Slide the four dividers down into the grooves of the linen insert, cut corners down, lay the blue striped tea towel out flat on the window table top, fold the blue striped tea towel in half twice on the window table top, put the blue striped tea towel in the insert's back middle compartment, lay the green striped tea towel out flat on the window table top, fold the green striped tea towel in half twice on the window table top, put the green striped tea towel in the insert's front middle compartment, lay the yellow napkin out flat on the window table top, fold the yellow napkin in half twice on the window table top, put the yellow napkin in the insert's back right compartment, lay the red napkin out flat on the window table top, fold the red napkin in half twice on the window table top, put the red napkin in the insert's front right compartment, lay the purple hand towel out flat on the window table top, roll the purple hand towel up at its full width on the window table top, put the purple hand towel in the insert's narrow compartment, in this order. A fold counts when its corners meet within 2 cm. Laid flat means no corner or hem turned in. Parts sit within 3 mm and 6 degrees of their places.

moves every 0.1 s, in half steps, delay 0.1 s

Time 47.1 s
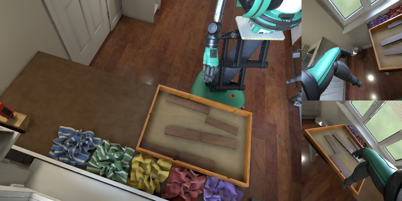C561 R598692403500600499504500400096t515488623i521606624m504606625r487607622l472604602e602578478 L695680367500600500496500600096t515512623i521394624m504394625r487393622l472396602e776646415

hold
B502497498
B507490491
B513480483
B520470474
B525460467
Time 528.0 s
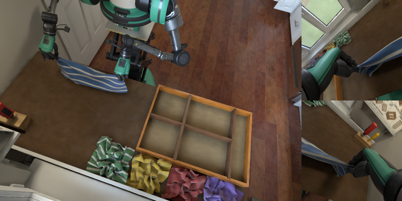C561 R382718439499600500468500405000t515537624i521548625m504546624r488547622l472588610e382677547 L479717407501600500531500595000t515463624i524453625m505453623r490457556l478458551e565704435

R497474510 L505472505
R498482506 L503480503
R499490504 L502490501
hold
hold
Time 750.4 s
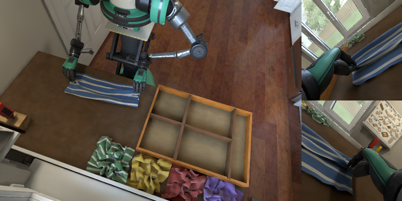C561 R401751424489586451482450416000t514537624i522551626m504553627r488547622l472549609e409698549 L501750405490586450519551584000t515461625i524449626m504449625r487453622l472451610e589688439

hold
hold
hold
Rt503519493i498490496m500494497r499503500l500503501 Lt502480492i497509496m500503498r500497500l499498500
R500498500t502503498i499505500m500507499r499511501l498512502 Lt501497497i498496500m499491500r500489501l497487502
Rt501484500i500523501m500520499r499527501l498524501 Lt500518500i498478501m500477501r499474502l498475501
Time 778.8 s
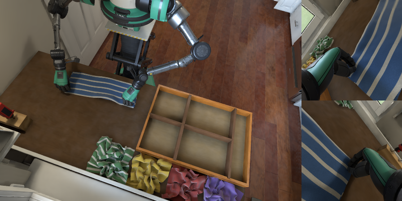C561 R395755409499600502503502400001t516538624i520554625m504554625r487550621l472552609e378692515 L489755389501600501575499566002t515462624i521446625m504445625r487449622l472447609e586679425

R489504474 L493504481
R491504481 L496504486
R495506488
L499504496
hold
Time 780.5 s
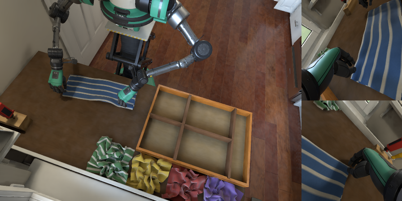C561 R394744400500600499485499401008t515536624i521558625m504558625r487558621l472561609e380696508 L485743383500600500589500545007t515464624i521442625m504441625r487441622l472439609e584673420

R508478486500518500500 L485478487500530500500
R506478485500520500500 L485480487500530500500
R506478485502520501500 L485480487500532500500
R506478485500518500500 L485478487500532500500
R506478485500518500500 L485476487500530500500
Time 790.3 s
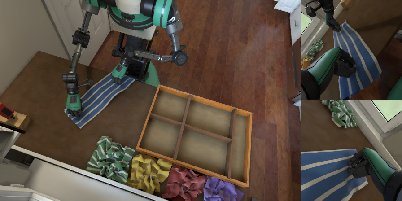C561 R422755368500600497508497400008t515535624i521558626m504558625r487559621l472561609e413717477 L470755429500600500566500575008t515465624i521442625m504441625r487441622l472439609e568728457

R530502473498486499500i500501500 L469504514501472498500t500500501
R532502476498486499500 L468504512501474498500
R531502478498484499500 L468504510500474500500i500498500
R530502482498486499500 L473504509502478501500
R523502484498488499500 L477504508502482501500
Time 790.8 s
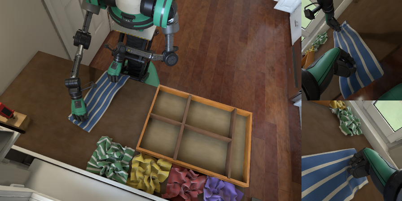C561 R430755362501600496522496403008t515535624i521558625m504558625r487559621l472561609e418712470 L462755432500600500546500589008t515465625i521442626m504441625r487441622l472439609e555733461

R518502488498492499500 L482502505500486500500
R511502491500496500500 L486502504500490500500
R505502495500498500500 L493504502501494498500
Rt502500501
L500502500500500500500
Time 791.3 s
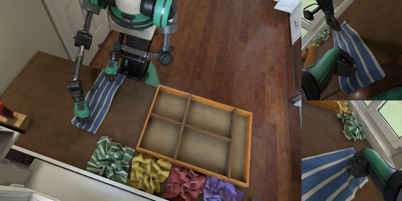C561 R434755359501600496529496404008t515535624i521558626m504558625r487559621l472561609e420710467 L458755433500600501536499593008t515465625i521441625m504441625r487441622l472439609e548735463

hold
Lt500500499
R500500500t502497500i500502500m500502501r500503500l500502500 Lt500503499i500496500m500497500r500497500l500497500
R498488506498500499500t501491500i500508500m500508501r500508500l500508500 L502492501498504499500t500510499i500489500m500492500r500491500l500492500
R497472512496500499500t501483499i500513500m500513500r500512500l499512500 L504480501496508501500t500514500i500481500m500487500r501491500l500491500
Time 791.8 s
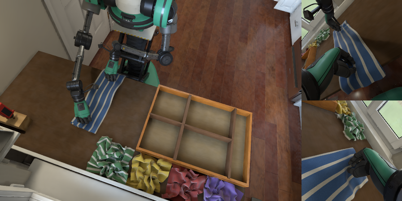C561 R434755359501600496529495404009t515535625i521559626m504559625r487559621l472562609e420710467 L458755433500600500535500593009t515465624i521441625m504441625r487441622l472438609e548735463

R493454519494500498500t499482500i500516500m500515500r500516500l499515500e467510522 L506464502493512504500t500516501i500481500m500484501r501488500l500488500
R492448527493500496500t499483500i500517500m500517500l500514500e450508529 L508458502490516507500t500517501i500485500m500483501r500485500l500484500
R494460550489500495500t499484500i500517500m500516500r500517500l501514500e443526555 L512464501487518509500t500517500i500487500m500484500r500480500l500481499
R498476574485500494500i500512500m500513500r500514500l502510500e449546583 L516476501487516511500t500512500m500488500r500486500l500486499
R500490594481500493500 L518488501484516512500r500492500
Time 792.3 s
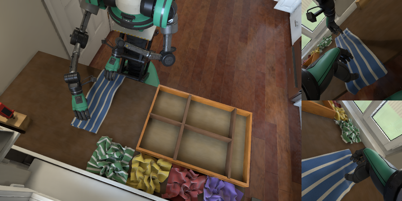C561 R433745365503599489529489405057t515510625i521583626m504582626r487580622l471584610e411714474 L460747433496600493546508589058t515489625i521415625m504417626r488418622l472416610e553733461

R501492598481500493500l501503499 L518494501484516514500m500498500
R501498598481500493500l500503499 L520500502484516514500
R502500594481500495500 L522500502484516514500
R502504596481500495500 L522500502484518514500
R502504596481500493500 L522500502483518516500
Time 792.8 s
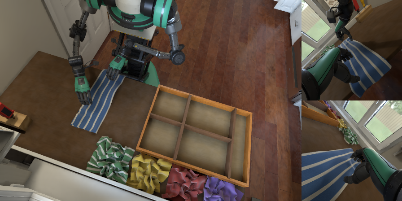C561 R434743391508595470527469409070t515504624i521589626m504589626r487590621l473591608e401726509 L465745433481596479557528577070t515496625i521411625m504411626r488411622l472409609e573728462

R500504596481500493500 L522500502483516516500
R500502596481500493500 L523498500482516513500
R502502596481500495500 L521498500482516513500
R502502594481500495500 L521500500483516516500
R502502594481500495500 L520500502483516516500e550460506
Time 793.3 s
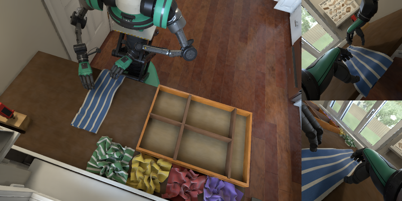C561 R434743413513588455525453415070t515504624i521589626m504589626r487590621l473591608e398725534 L469744432466589469562545564070t515496625i521411625m504411626r488411622l472409609e587720463

R502504596481500495500 L520500504484514514500e545462509
R502508594479500494500 L521502508484512514500
R507508591477500493500 L525506513483510516500
R520516591477500493500 L534514528484508518500
R529524589475500493500 L542520543483504522500
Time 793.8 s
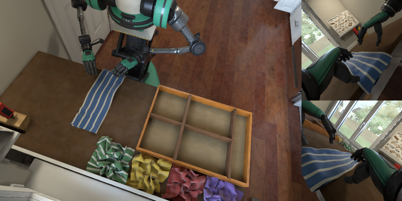C561 R436744436518578439522437426070t515504624i521589626m504590626r487590621l473591608e398710563 L475744434451578462562563548070t515496625i521411625m504411626r488411622l472409609e598711468

R531530588473500492500 L542526549483502522500
R528534585473500492500 L540530551484500520500
R522540569479500494500 L532534542486500519500
R516546552485500496500 L526536534489500516500
R510540532490500497500 L519532522493500510500
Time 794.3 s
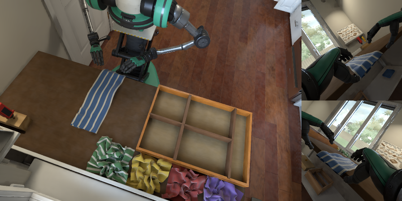C561 R444751458523560423517420443070t515504624i521589626m504590626r487590621l473591608e402699576 L485751446436561453549580536070t515496625i521411625m504411626r488411622l472409609e605706479

R505528518494500498500 L510524515496500505500
R502514509 L504514507
R501506504
hold
hold
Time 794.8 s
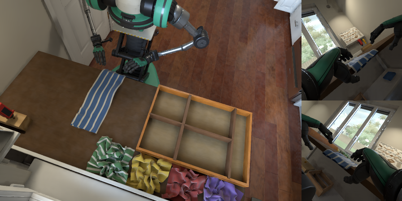C561 R445756462523557421516418446070t515504624i521589626m504590626r487590621l473591608e403700576 L487755449434557451546582534070t515496625i521411625m504411626r488411622l472409609e604707479

hold
R499500496 L499500496 B498500500
R496500493 L498500491 B496500500
R495500488 L497500489 B493500500
R494498486 L494498486 B491500500
R493498479 L491498481 B489500500
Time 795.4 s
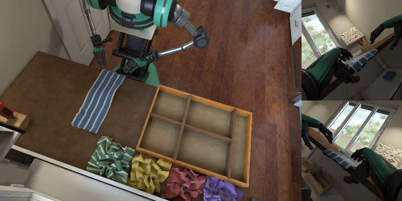C561 R445756462523557421516418446070t515504624i521589626m504590626r487590621l473591608e403701576 L487756449434557451546582534070t515496625i521411625m504411626r488411622l472409609e604707480

R492500477 L492498477 B488500500
R491500474 L491500473 B486500501
R491500473 L490500470 B485501501
R489500472 L489498472 B484501500
R489500472 L491498473 B484500500
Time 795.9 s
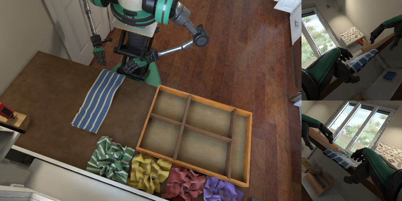C561 R445756462524557421516418446070t515504624i521589626m504590626r487590621l473591608e405706580 L487755449434557451546582534070t515496625i521411625m504411626r488411622l472409609e605710486

R489498472 L492500471 B484500500
R489498472 L489500472 B485500500
R491500474 L491498474 B487500500
R493500479 L493500479 B489500501
R494500484 L495500482 B490500501
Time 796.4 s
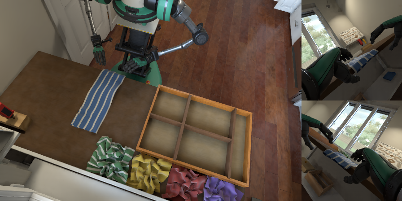C561 R445756462523557421516418446070t515504624i521589626m504590626r487590621l473591608e406709582 L487755449434557451546582534070t515496625i521411625m504411626r488411622l472409609e605711490

R496498486 L496500486 B492500500
R498500493 L498498493 B495500500
R499500496 L499500498
hold
hold
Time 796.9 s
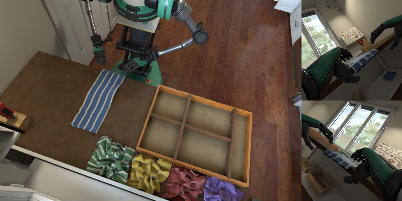C561 R445756462524557421516418446070t515504624i521589626m504590626r487590621l473591608e406710583 L487755449434557451546582534070t515496625i521411625m504411626r488411622l472409609e606712493

hold
hold
R501500498496500499500 L499502498497500503500
R501502496490500497500 L497504495494500507500
R502504494487500496500 L497508495490500512500
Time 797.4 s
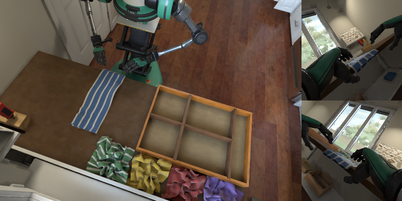C561 R445756462524555420516417447070t515504624i521589626m504590626r487590621l473591608e406710583 L487756449433556450545583533070t515496625i521411625m504411626r488411622l472409609e605712492

R504506493483500495500 L495508495489500516500
R504508493477500493500 L496510493486500519500
R505508491475500493500 L494512490484500520500
R505508489475500493500 L494514492483500522500
R503506488476500491500 L491512493483500522500
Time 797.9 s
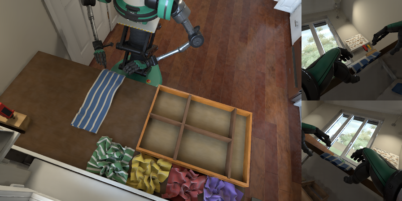C561 R446757459526538411511408464070t515504624i521589626m504590626r487590621l473591608e409716579 L485758447426538445531592522070t515496625i521411625m504411626r488411622l472409609e600717490

R504506485475500493500 L489512488486500521500
R508506477479500494500 L486510484487500517500
R511504470487500496500 L481506480491500510500
R509500467 L477502479496500505500
R508498473498500499500 L477498479
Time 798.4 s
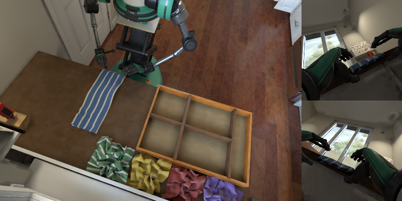C561 R448758453528520406506402480070t515504624i521589626m504590626r487590621l473591608e415725570 L482759443422521441517598512070t515496625i521411625m504411626r488411622l472409609e590725488

R507498477 L482500484
R504500485 L487498488
R503498488 L492500491
hold
L498500499
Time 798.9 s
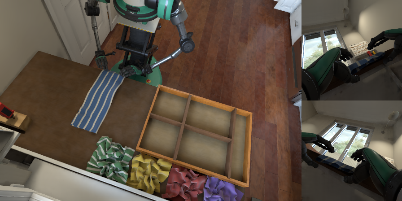C561 R450758449528520406506402481070t515504624i521589626m504590626r487590621l473591608e416728566 L478759440421520442517598512070t515496625i521411625m504411626r488411622l472409609e586726486

hold
hold
R498496499 L500494500
R498490499 L501488498
R500486500 L501482498
R499482502 L500478500
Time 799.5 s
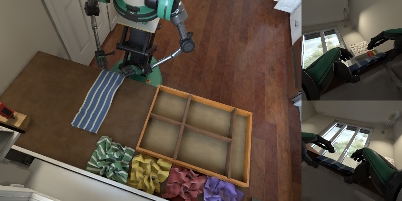C561 R450756449528520406506402481070t515504624i521589626m504590626r487590621l473591608e416727566 L478758439421520442517598512070t515496625i521411625m504411626r488411622l472409609e587726486

R498480499500498500500 L499476502
R498482499 L499478502
R499486498 L498482499
R500490500 L498488499
R500492500 L500492500
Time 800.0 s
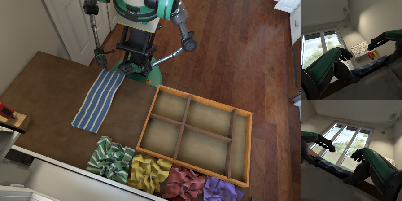C561 R449753448528520406506402481074t516501624i521589626m504590626r487590621l473591608e414726568 L477753439422521442517598512071t515497624i521411625m504411626r488411622l472409609e589725486

Rt499506501
Lt500496500
Rt499509501 L499498502
Rt499510500 Lt499494500
R503498503t499511500 L501498504
R505496505t499512500 L500496506t500493500
R506492508 L502492507498498499500t500493500
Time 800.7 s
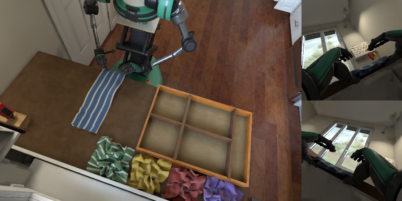C561 R450752448528520406506402481074t515500624i521589626m504590626r487590621l473591608e414726568 L477753440422521442517598512073t515499624i521411625m504411626r488411622l472409609e589724486

R506488510500502500500t500512500 L504488509t500492500
R504492507t500504500 L504488507
R503490503t500496500 L501488502t500501500
R501492502t500494501 L502490501t500503500
R501494502t500494500 Lt500504500
